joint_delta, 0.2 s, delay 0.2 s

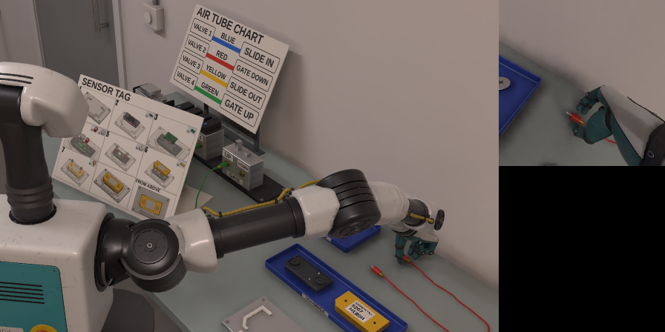R joints -54 113 54 -50 20 -159, 456 -696 877, 2 2 -100, 64 -77 0, 27, tips 15 26 124, 23 68 125, 7 68 125, -10 40 66, -21 39 60. Torso joints 305. Base. Camera -715 -376 1858, 84 5 -54, 8 -100 4

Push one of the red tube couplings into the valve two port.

R488501498519492489499t500502500i500498500m500497500r500500500l500500500
